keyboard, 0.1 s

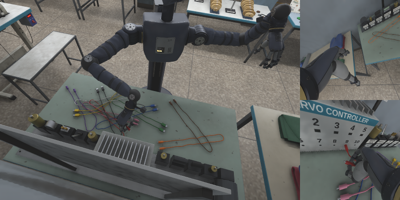R -90 820 349, 17 96 -20, -75 0 -66, 1, tips 18 35 106, 18 57 108, 7 45 63, -10 43 55, -22 43 51. L 641 487 637, 0 100 0, -6 0 100, 96, tips 15 12 123, 21 -106 124, 4 -106 125, -13 -107 122, -28 -104 102. Base. Camera 862, 4 82 57, 100 -5 0

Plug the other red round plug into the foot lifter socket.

R> a5 w2 e3 x1
